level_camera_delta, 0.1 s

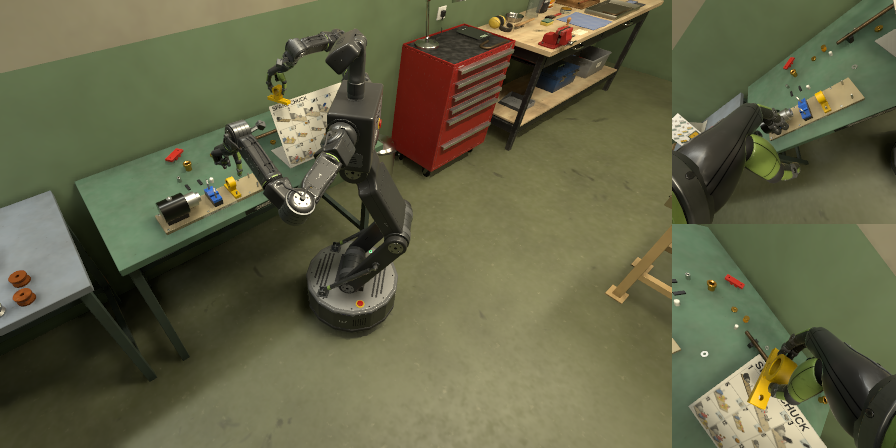R -262 798 1643, -1 100 0, -88 -1 48, 42, tips 16 17 124, 24 74 125, 6 73 125, -10 43 56, -22 42 51. L -364 823 1096, 0 100 0, 75 0 -67, 56, tips 15 -11 124, 23 -82 125, 6 -83 125, -10 -40 66, -22 -39 60. Base. Camera 1980, 0 71 71, 100 0 0

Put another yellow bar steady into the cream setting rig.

R473500449501509500485t502527494i498487497m500488497r500499501l500500500 L498501499500500500501t500500500i500500500m500500500r500500500l500500500 B500500500
